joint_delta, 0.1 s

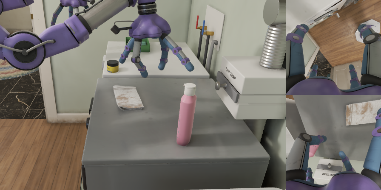R joints 55 19 63 66 -152 38, 716 -497 194, 5 -17 -98, 98 20 1, 68, tips 0 -44 179, 146 0 158, 0 43 179, -146 0 157. L joints 62 -9 52 56 -154 144, 754 182 195, 0 8 -100, -26 -96 -7, 195, tips 0 110 179, 110 0 179, 0 -110 179, -110 0 179. Camera 150 -1139 529, 56 69 -46, 79 -62 3

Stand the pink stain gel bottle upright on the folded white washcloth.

R485533540509515394501t500500500i500500500m500500500r500500500 L500500500499500499500
